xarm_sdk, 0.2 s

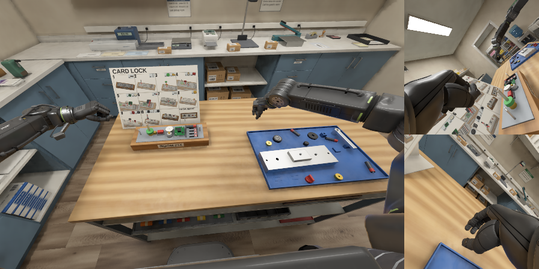R 615 -302 124, 0 0 -100, 100 -7 0, 16, tips 12 25 105, 20 53 106, 5 55 105, -8 35 52, -18 33 48. L 597 320 171, 29 -62 -73, -24 69 -68, 0, tips 29 -54 85, 17 -35 54, 4 -34 54, -8 -32 49, -19 -32 46. Base. Head -5 48. Camera 133 -7 552, 66 -6 -75, -9 -100 0
right.set_servo_cartesian([614.9, -302.3, 123.7, 179.8, 0.0, 85.8])
right.set_gripper_position(166)
right.move_thumb(12.2, 25.3, 104.6)
right.move_index(20.3, 52.7, 106.1)
right.move_middle(5.2, 54.6, 105.4)
right.move_ring(-8.5, 34.6, 52.0)
right.move_little(-17.7, 33.2, 48.0)
left.set_servo_cartesian([597.1, 319.7, 171.1, -137.0, 3.0, -157.9])
left.set_gripper_position(0)
left.move_thumb(29.4, -54.5, 85.5)
left.move_index(16.9, -34.7, 53.6)
left.move_middle(4.4, -34.0, 53.7)
left.move_ring(-8.2, -31.8, 49.2)
left.move_little(-18.7, -31.7, 46.0)
base.move(0.0, 0.0, 0.0)
head.move(-4.9, 48.0)

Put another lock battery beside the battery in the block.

right.set_servo_cartesian([601.5, -361.2, 121.5, 179.9, 0.0, 82.3])
right.set_gripper_position(239)
right.move_thumb(12.2, 21.7, 105.0)
right.move_index(20.0, 56.5, 105.0)
right.move_middle(5.2, 57.1, 105.2)
right.move_ring(-8.5, 34.6, 53.5)
right.move_little(-17.1, 32.8, 49.5)
left.set_servo_cartesian([597.2, 320.1, 170.8, -137.0, 3.0, -157.9])
left.move_thumb(29.0, -55.2, 85.4)
left.move_index(16.9, -34.7, 53.4)
left.move_middle(4.4, -34.0, 53.6)
left.move_ring(-8.4, -32.0, 49.7)
left.move_little(-18.3, -31.2, 45.9)
